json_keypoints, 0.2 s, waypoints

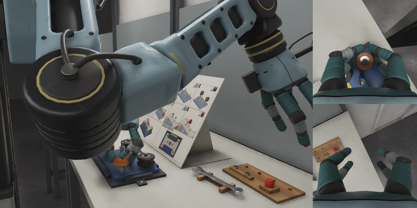R 403 -426 225, 42 -20 -88, -42 -91 0, 59, tips 19 -38 131, 19 38 131, -19 38 131, -19 -38 131. L 201 -54 70, -27 -43 -86, -85 53 1, 8, tips 19 15 128, 19 -9 126, -19 -27 131, -19 27 131. Base. Camera -11 -735 353, 42 89 -19, 90 -43 0
{"right": {"points": [352.0, -402.6, 331.0, 419.5, -390.4, 224.9, 386.6, -462.2, 225.1], "thumb": [18.8, -37.7, 131.0], "index": [18.6, 37.5, 130.8], "middle": [-18.6, 38.2, 131.2], "ring": [-18.6, -38.3, 131.0]}, "left": {"points": [233.8, -3.1, 173.6, 189.0, -46.9, 70.3, 212.8, -61.8, 70.1], "thumb": [18.6, 15.1, 127.9], "index": [18.6, -9.3, 125.9], "middle": [-18.6, -26.8, 131.3], "ring": [-18.6, 26.9, 131.0]}, "base": [0.0, 0.0, 0.000]}

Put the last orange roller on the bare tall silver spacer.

{"right": {"points": [352.0, -402.6, 331.0, 419.5, -390.4, 224.9, 386.5, -462.4, 225.1], "thumb": [18.7, -37.9, 131.0], "index": [18.6, 37.6, 130.9], "middle": [-18.6, 37.9, 131.2], "ring": [-18.6, -38.1, 131.0]}, "left": {"points": [233.7, -3.4, 167.2, 189.1, -47.3, 63.9, 212.8, -62.2, 63.8], "thumb": [18.6, 15.0, 127.8], "index": [18.6, -9.3, 125.8], "middle": [-18.6, -7.6, 125.6], "ring": [-18.6, 8.0, 125.4]}}
